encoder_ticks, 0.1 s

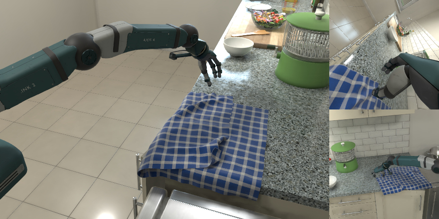R joints 35 67 34 36 -32, 725 -475 990, -3 -36 -93, 98 -18 4, 57, tips 15 11 124, 21 83 125, 4 83 125. Torso joints 631. Camera -310 -640 1523, 79 27 -55, 33 -94 1
2448,2808,2432,2453,1688,57,15,11,124,21,83,125,4,83,125,631

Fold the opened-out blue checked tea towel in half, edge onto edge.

2448,2802,2447,2439,1679,55,15,14,124,21,80,125,4,80,125,631
